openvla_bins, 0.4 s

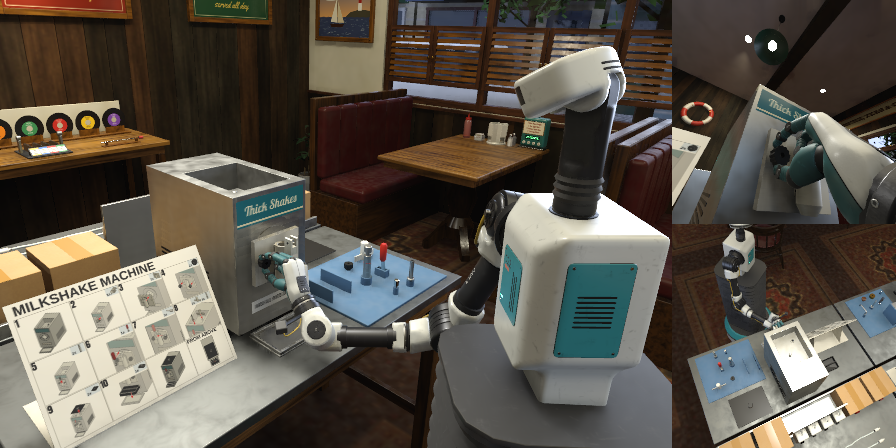R -173 99 1227, -74 -26 62, 20 -96 -17, 11, tips 11 27 125, 29 62 126, 6 45 69, -10 42 62, -22 41 56. Base. Camera 759, 3 -93 -36

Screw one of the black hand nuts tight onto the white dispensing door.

128 128 128 128 128 128 0 131 130 126 126 128 128 128 128 128 128 128 128 128 128 128 128 128 128
